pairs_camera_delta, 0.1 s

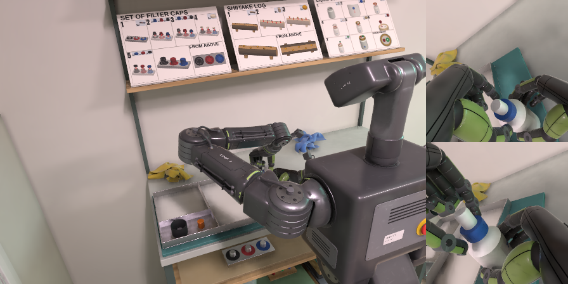R 209 173 1085, -86 51 -8, -30 -37 88, 42, tips 16 19 124, 20 74 125, 4 76 125, -12 74 121, -27 72 110. L 203 115 1059, 8 91 40, 43 33 -84, 24, tips 15 -20 124, 15 -74 125, 7 -44 74, -10 -41 66, -21 -39 59. Base. Camera 699, -9 -91 -41

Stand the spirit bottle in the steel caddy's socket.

R: position x=-1 y=+2 z=+0 rotation rx=+1.1 ry=+0.6 rz=-1.7 grip=-15 thumb thumb_x=-1 thumb_y=+34 thumb_z=-11 index index_x=+0 index_y=-19 index_z=-5 middle middle_x=+0 middle_y=-12 middle_z=-3 ring ring_x=+0 ring_y=-4 ring_z=-1 little little_x=+0 little_y=+0 little_z=+0 | L: position x=-1 y=+1 z=-1 grip=+2 thumb thumb_x=+0 thumb_y=+2 thumb_z=+0 index index_x=+0 index_y=+0 index_z=+0 middle middle_x=+0 middle_y=+0 middle_z=+0 little little_x=+0 little_y=+0 little_z=+0 | base forward=+0 left=+0 turn_left=+0.0
